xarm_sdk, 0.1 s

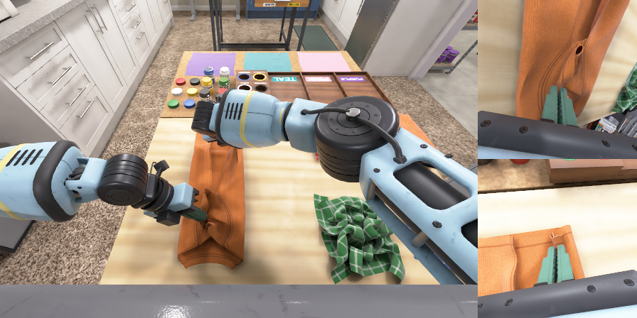R 661 28 787, 51 -22 -83, 1 -97 26, 4. L 378 98 797, 1 -50 -87, 0 -87 50, 3. Base. Head 0 53. Camera 199 0 1272, 61 0 -80, 0 -100 0
right.set_servo_cartesian([660.8, 28.0, 787.5, 162.7, -29.1, 9.0])
right.set_gripper_position(29)
left.set_servo_cartesian([377.9, 98.0, 797.4, 150.1, -0.2, 0.5])
left.set_gripper_position(25)
base.move(0.0, 0.0, 0.0)
head.move(0.0, 52.8)

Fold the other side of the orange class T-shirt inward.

right.set_servo_cartesian([660.8, 29.7, 787.5, 164.4, -29.3, 8.2])
right.set_gripper_position(90)
left.set_servo_cartesian([377.9, 100.7, 798.6, 152.1, -0.3, 0.5])
left.set_gripper_position(133)
base.move(0.0, 0.1, 0.0)
